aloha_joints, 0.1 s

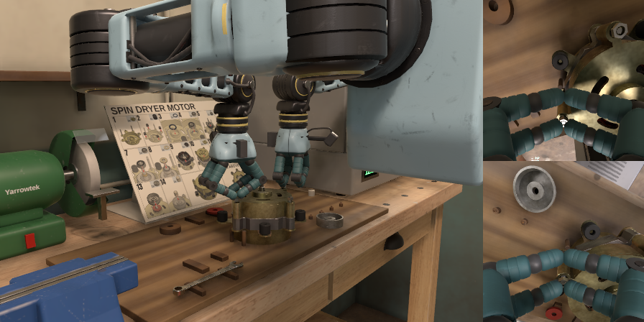R joints 92 49 -103 122 -96 80 139, 386 -150 94, 0 0 -100, -41 91 0, 0, tips 19 -7 109, 19 7 108, -19 8 109, -19 -9 109. L joints 86 17 -96 96 -95 84 -30, 422 -6 94, 1 0 -100, -35 -94 0, 0, tips 18 7 108, 19 -7 108, -19 -8 109, -19 9 109. Torso joints 765. Base. Camera -135 573 318, 67 -72 -18, -74 -68 0
[1.500, 0.288, -1.669, 1.684, -1.662, 1.458, -0.525, 0.00, 0.018, 0.007, 0.108, 0.019, -0.007, 0.108, -0.019, -0.008, 0.109, -0.019, 0.009, 0.109, 1.602, 0.864, -1.799, 2.135, -1.670, 1.390, 2.428, 0.00, 0.019, -0.007, 0.109, 0.019, 0.007, 0.108, -0.019, 0.008, 0.109, -0.019, -0.009, 0.109, 0.765, 0.000, 0.000, 0.000]

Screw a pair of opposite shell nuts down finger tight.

[1.488, 0.317, -1.663, 1.704, -1.674, 1.465, 0.007, 0.07, 0.018, 0.012, 0.108, 0.019, -0.013, 0.109, -0.019, -0.012, 0.109, -0.019, 0.012, 0.110, 1.607, 0.872, -1.810, 2.112, -1.665, 1.387, 1.854, 0.06, 0.019, -0.012, 0.109, 0.019, 0.012, 0.109, -0.019, 0.012, 0.109, -0.019, -0.012, 0.109, 0.766, 0.000, 0.000, 0.000]
